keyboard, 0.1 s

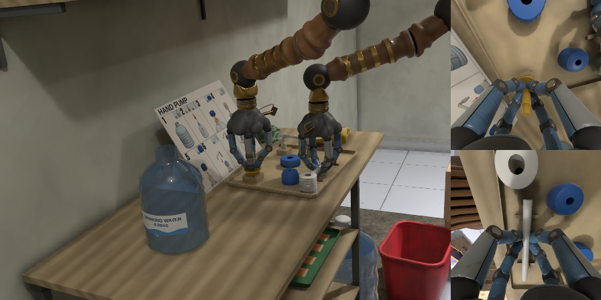R 241 584 1465, 0 100 0, -23 0 97, 16, tips 0 -19 176, 16 5 175, 4 17 176, -13 -6 174. L 28 554 1475, 0 100 0, 99 0 -11, 9, tips 0 15 178, 14 0 178, 0 -14 178, -15 0 179. Camera 615, -3 32 95, 99 10 0

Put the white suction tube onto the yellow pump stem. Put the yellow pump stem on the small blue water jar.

R> r5 x15 L> r4 x9
